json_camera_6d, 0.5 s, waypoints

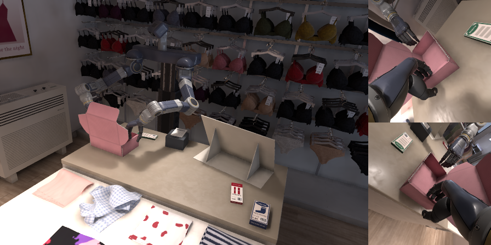R -546 21 1610, -15 96 23, 90 23 -38, 42, tips 15 18 124, 22 75 126, 4 75 125, -12 75 122, -28 77 109. L -292 92 1505, -19 95 23, 88 27 -38, 41, tips 15 -18 125, 21 -74 125, 4 -75 125, -13 -75 122, -27 -78 109. Base. Camera 820, 7 -91 -41
{"right": {"position": [-0.546, 0.021, 1.610], "rotation": [0.420, -0.147, 0.895, 0.895, 0.230, -0.382], "gripper": 0.042, "thumb": [0.015, 0.018, 0.124], "index": [0.022, 0.075, 0.126], "middle": [0.004, 0.075, 0.125], "ring": [-0.012, 0.075, 0.122], "little": [-0.028, 0.077, 0.109]}, "left": {"position": [-0.292, 0.092, 1.505], "rotation": [0.430, -0.136, 0.893, 0.883, 0.268, -0.385], "gripper": 0.041, "thumb": [0.015, -0.018, 0.125], "index": [0.021, -0.074, 0.125], "middle": [0.004, -0.075, 0.125], "ring": [-0.013, -0.075, 0.122], "little": [-0.027, -0.078, 0.109]}, "base": [0.000, 0.000, 0.000]}

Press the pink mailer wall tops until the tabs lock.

{"right": {"position": [-0.543, 0.018, 1.606], "rotation": [0.418, -0.147, 0.896, 0.894, 0.241, -0.377], "gripper": 0.042, "thumb": [0.015, 0.018, 0.124], "index": [0.022, 0.076, 0.125], "middle": [0.004, 0.075, 0.125], "ring": [-0.012, 0.075, 0.122], "little": [-0.028, 0.077, 0.109]}, "left": {"position": [-0.289, 0.102, 1.508], "rotation": [0.435, -0.141, 0.889, 0.886, 0.247, -0.393], "gripper": 0.042, "thumb": [0.015, -0.018, 0.124], "index": [0.022, -0.077, 0.127], "middle": [0.004, -0.075, 0.125], "ring": [-0.013, -0.075, 0.122], "little": [-0.027, -0.078, 0.109]}, "base": [0.000, 0.000, 0.000]}
